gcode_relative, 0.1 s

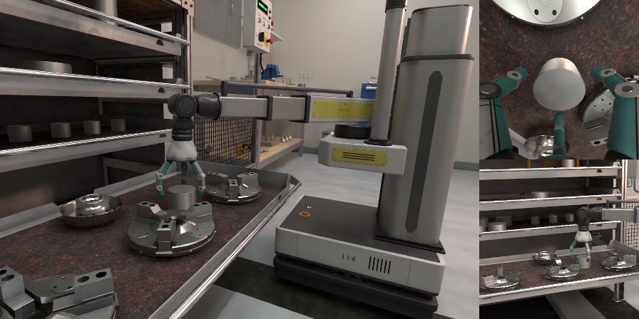R 475 576 60, 1 1 -100, -50 87 0, 110, tips 0 -63 147, 55 32 146, -55 32 147. Camera -20 1230 328, 41 -89 -21, -90 -43 3

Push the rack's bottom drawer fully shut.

G91 G1 X0.0 Y-0.1 Z10.8 A0.0 B0.0 C0.0 S110.7
